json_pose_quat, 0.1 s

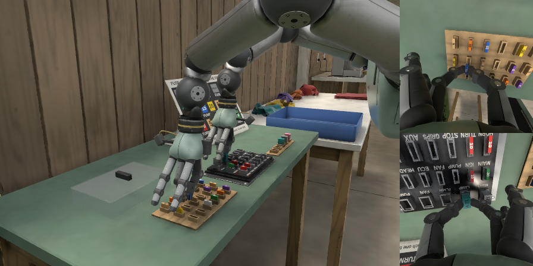R 539 49 54, 3 13 -99, 17 98 13, 8, tips 0 -13 143, 23 79 145, 0 13 146, -23 79 145. L 533 353 52, 3 12 -99, -17 -98 -12, 0, tips 0 9 144, 23 -90 139, 0 -7 146, -23 -86 142. Base. Camera 262 951 373, 36 -90 -26, -93 -37 -1
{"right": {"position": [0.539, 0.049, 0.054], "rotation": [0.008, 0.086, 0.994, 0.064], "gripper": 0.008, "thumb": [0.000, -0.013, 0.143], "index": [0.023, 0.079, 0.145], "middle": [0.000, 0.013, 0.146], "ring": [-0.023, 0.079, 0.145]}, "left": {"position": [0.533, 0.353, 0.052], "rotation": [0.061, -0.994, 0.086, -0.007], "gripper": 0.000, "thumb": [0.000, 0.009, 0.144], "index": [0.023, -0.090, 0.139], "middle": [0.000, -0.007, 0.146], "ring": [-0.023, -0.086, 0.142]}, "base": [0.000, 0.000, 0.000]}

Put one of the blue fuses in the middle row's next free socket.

{"right": {"position": [0.538, 0.048, 0.042], "rotation": [0.006, 0.086, 0.994, 0.061], "gripper": 0.000, "thumb": [0.000, 0.008, 0.133], "index": [0.023, 0.078, 0.145], "middle": [0.000, -0.020, 0.126], "ring": [-0.023, 0.078, 0.145]}, "left": {"position": [0.535, 0.353, 0.059], "rotation": [0.061, -0.994, 0.086, -0.006], "thumb": [0.000, -0.012, 0.132], "index": [0.023, -0.087, 0.141], "middle": [0.000, 0.026, 0.125], "ring": [-0.023, -0.090, 0.139]}}
